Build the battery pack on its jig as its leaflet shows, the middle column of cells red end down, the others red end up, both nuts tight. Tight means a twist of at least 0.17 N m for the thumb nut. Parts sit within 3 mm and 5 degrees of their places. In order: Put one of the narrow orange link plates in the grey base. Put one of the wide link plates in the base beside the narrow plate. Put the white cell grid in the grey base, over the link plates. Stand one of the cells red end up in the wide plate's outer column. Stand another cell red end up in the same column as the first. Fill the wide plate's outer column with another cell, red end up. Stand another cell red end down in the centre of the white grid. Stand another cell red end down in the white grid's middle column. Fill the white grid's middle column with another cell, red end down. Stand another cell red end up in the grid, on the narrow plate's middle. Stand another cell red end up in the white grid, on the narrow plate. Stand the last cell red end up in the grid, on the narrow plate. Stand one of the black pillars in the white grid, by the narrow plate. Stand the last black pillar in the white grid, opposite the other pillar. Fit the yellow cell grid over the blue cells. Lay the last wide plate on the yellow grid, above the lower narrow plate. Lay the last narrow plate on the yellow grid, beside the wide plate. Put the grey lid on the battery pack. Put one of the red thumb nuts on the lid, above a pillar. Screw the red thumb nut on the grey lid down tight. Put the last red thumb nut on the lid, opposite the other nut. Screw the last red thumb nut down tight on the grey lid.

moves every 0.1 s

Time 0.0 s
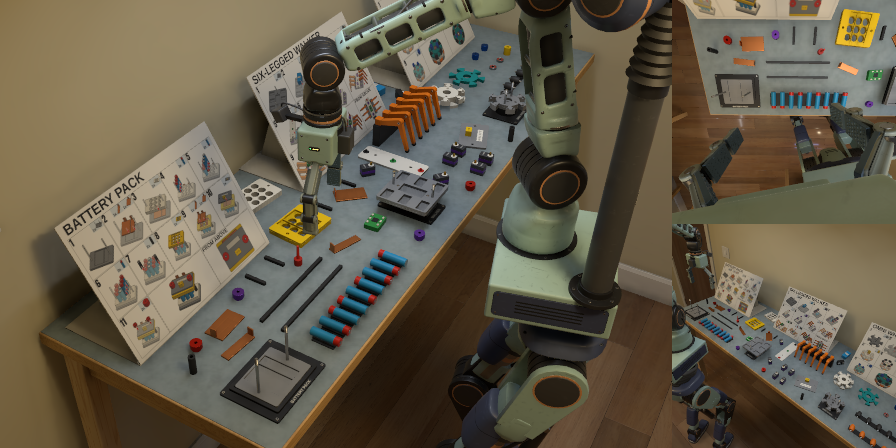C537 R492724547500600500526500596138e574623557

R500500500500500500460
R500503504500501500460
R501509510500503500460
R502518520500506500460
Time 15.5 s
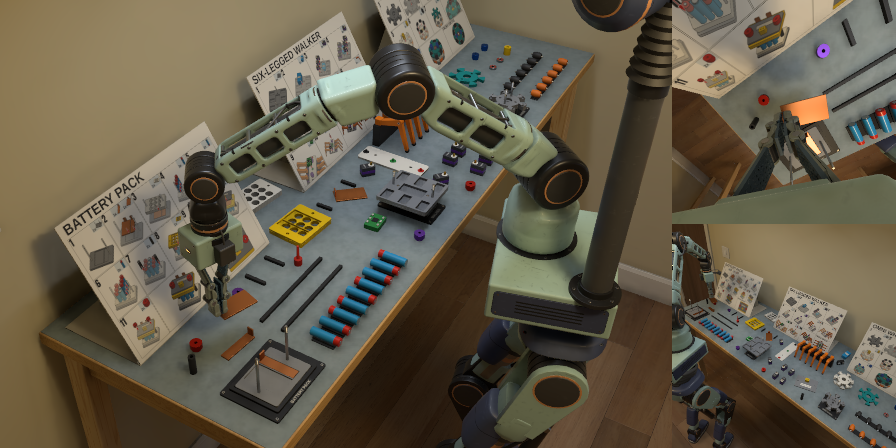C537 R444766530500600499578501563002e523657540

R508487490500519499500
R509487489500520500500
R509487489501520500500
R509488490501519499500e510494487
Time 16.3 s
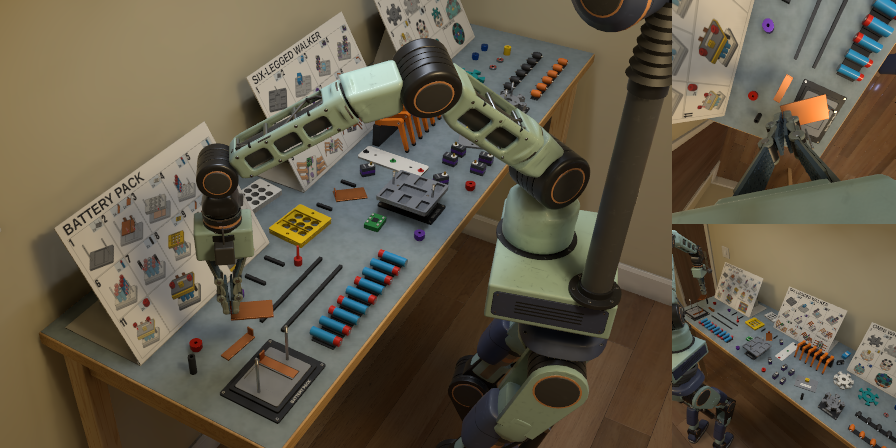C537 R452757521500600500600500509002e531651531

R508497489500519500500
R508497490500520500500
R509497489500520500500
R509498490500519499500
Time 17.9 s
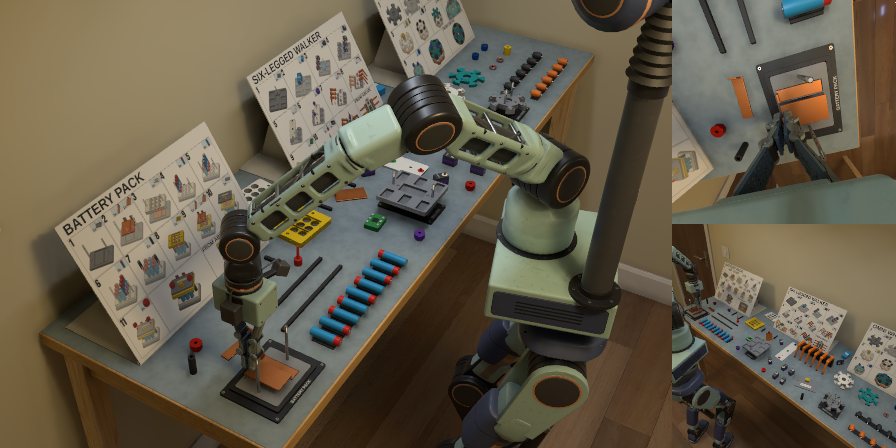C537 R460782512501600500586499449002e530660520

hold
hold
R499500501503500500500
R499501501505500500500
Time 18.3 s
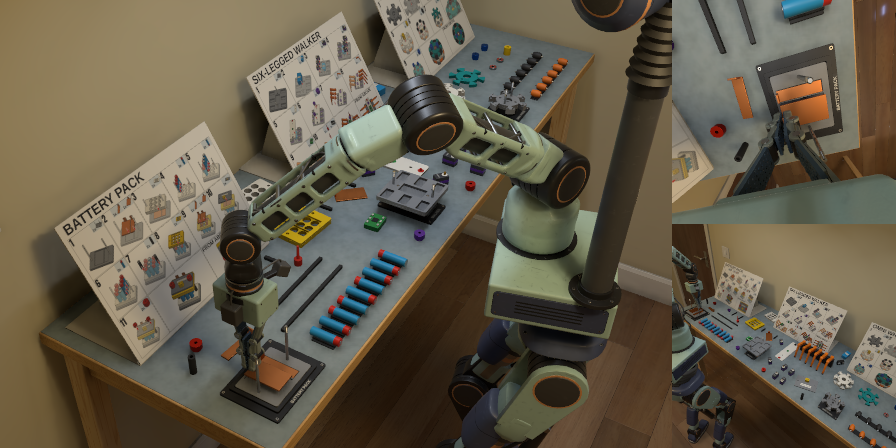C537 R460782512500600501586500449002e530660519

R500502500506500500500
R500503499505500500500
R500503499
R500502498500500500500
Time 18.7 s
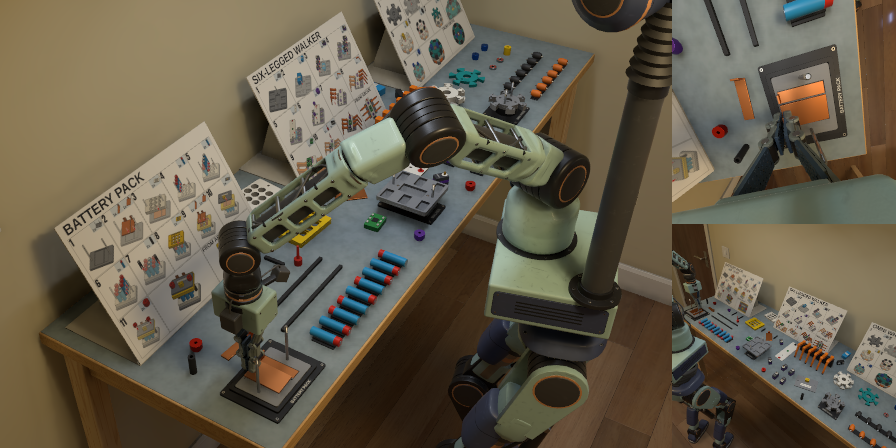C537 R460784512501600508586504449002e530663515

R500502499497500500500
R501503500494500500500
R500503501494501500500
R500502502496501500500
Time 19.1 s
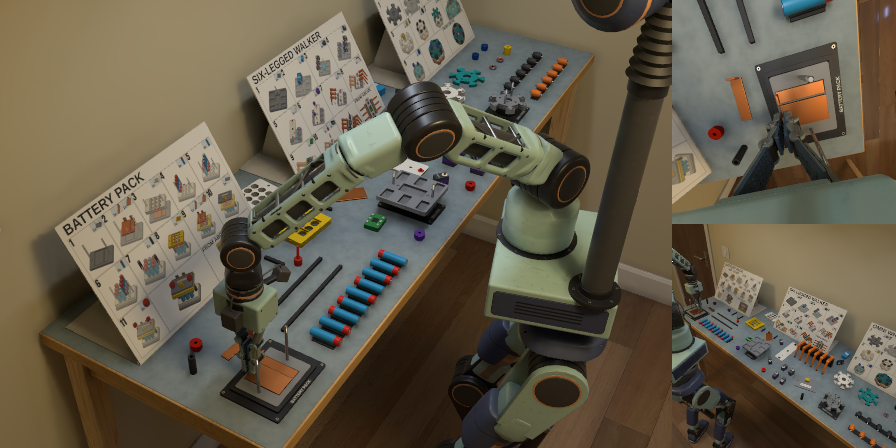C537 R460785512500600502586501448002e529661518

R500502501498500500500
hold
hold
hold
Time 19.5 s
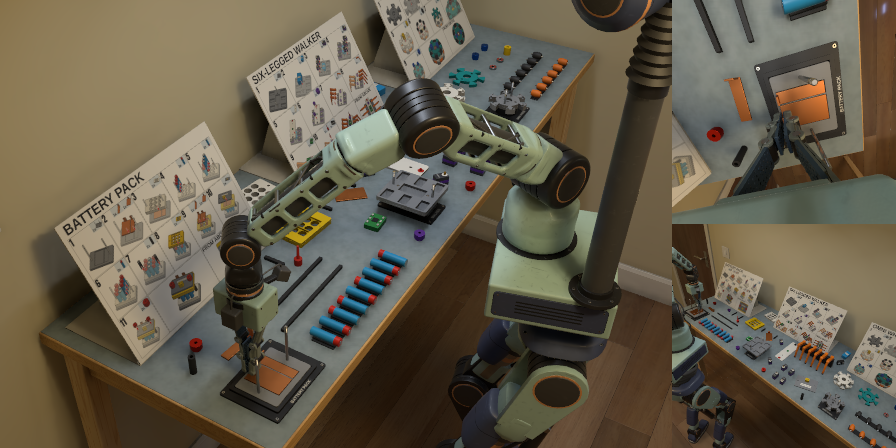C537 R460785512500600500586500448002e529661519

R500501500500500500510
R500501500500500500506
R500500500
hold
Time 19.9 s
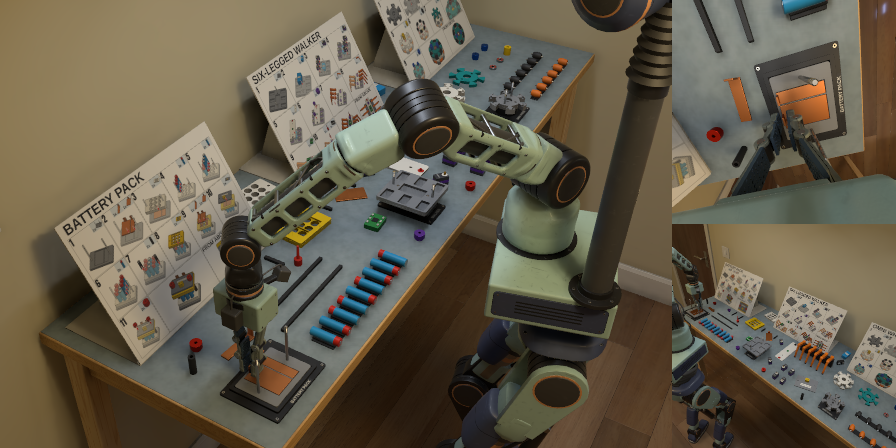C537 R460785512500600500586500448012e529661519

R500495500
R500488500
R500474500
R501460500
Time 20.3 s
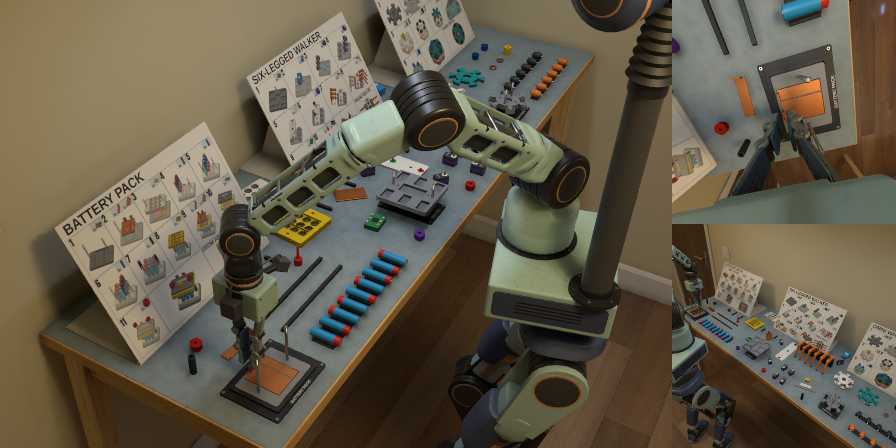C537 R460777512500600500586500448012e531658520

R501454505500499500500
R503456512500496500500
R505467525500493500540
R508480538500490499540
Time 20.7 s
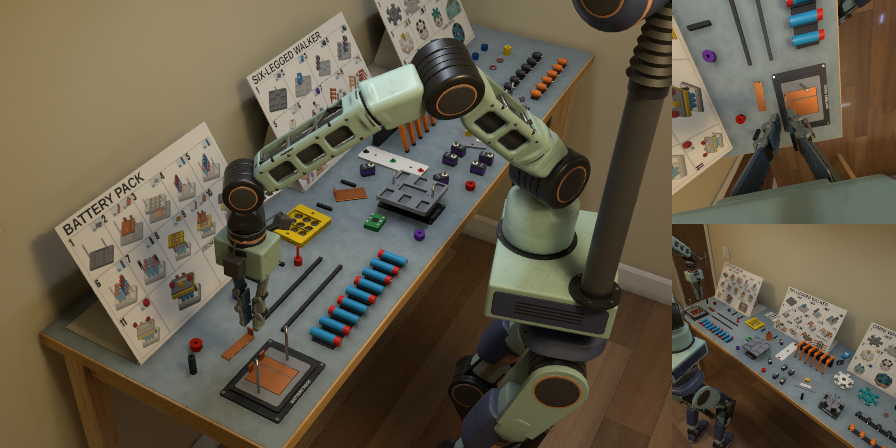C537 R461761520499600500589500455019e537648525

R509489549500486499540
R510493553500485500540
R510495555500485500540
R510495554501484499540
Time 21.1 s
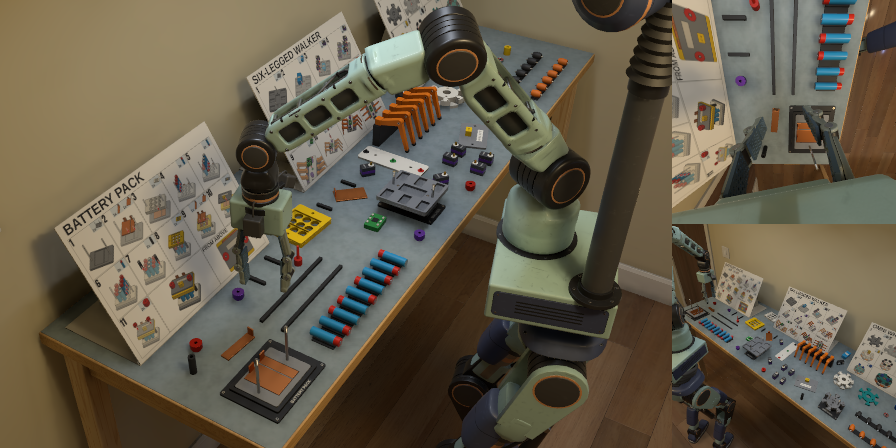C537 R466758543500600499597500476073e540641537

R508495555501484499540
R508495556501484500540
R507495556500484500527
R506495555500485500500
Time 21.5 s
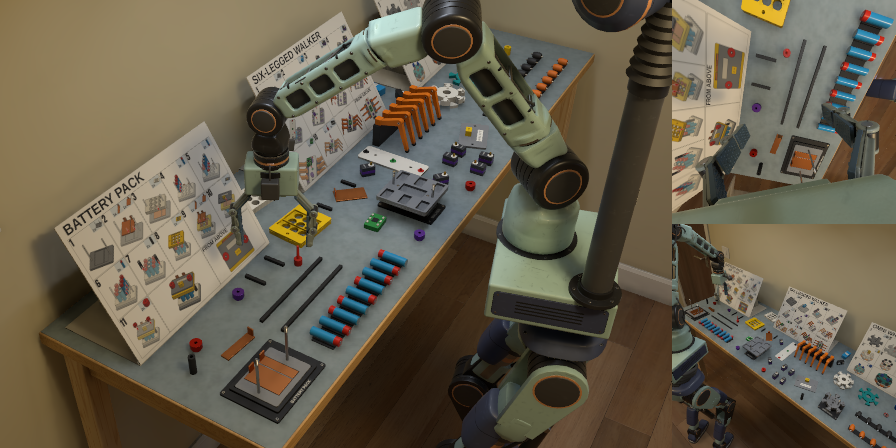C537 R469755567500600499600500501121e541638549

R505495555501485500500
R504495556501484500500
R502495556501484499500
R501495556500485499500
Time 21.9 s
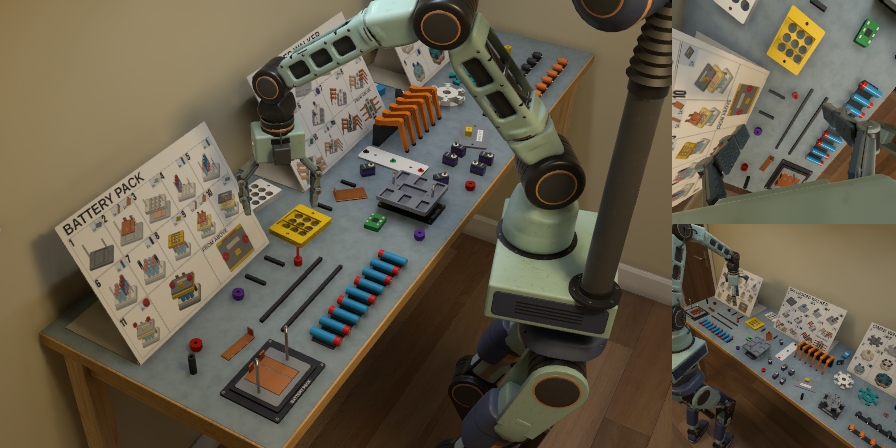C537 R470753591500600499597500524121e540638561

R499495555500485500500
R496495555501485501500
R494495555501484500500
R490495555501484500500
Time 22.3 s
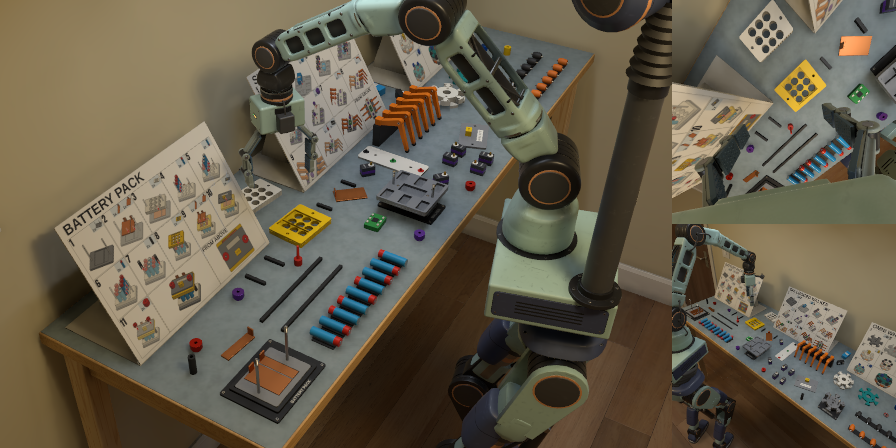C537 R468751615500600499588500547121e536642573

R486497554500485500500
R481500551500485500500
R475504547501485501500
R469508543501485501500
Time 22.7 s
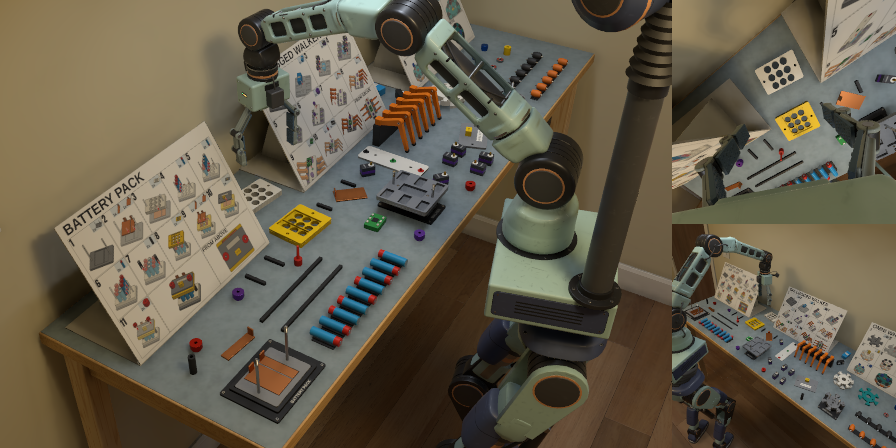C537 R458751637500600499575500566121e528654587

R467515535501486501500
R468525526501488501500
R474532516501491501500
R483538508
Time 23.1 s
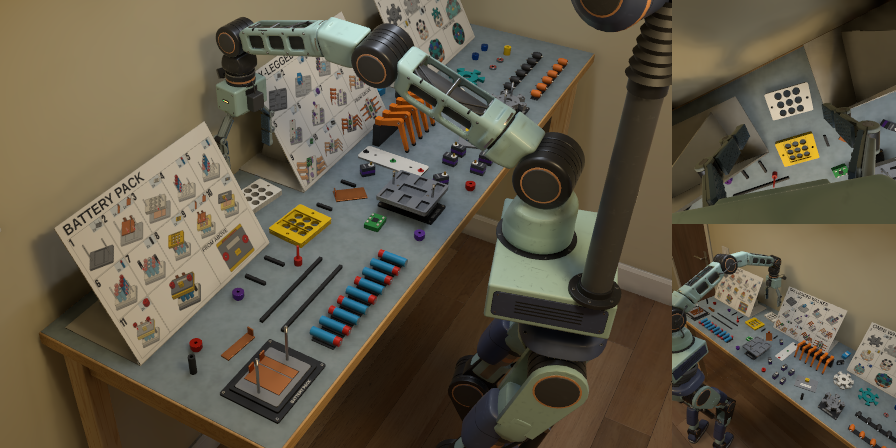C537 R447763647501600499564500577121e519676599

R491535502500498501500
R496525500
R498514500
hold
